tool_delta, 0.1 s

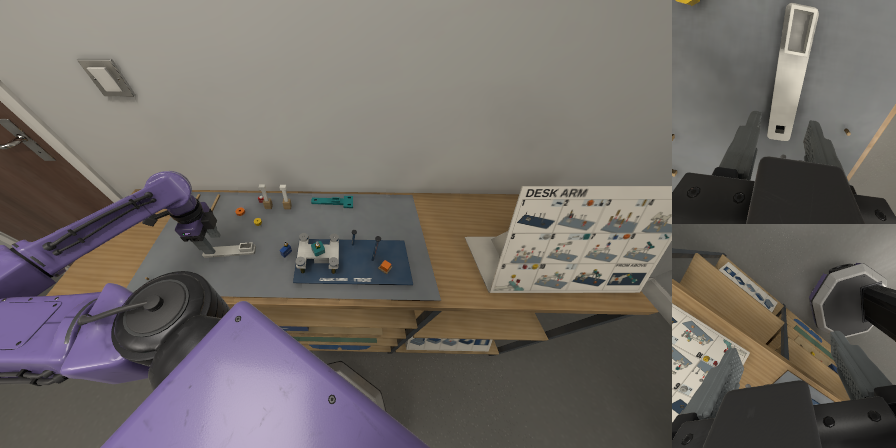R 468 314 21, 0 100 0, -64 0 -77, 94. L -365 549 367, 0 100 0, 6 0 -100, 47. Base. Head 34 52. Camera 616, 0 78 62, 100 0 0

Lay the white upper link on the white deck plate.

R500500500 L498500507500499499500 B500500500
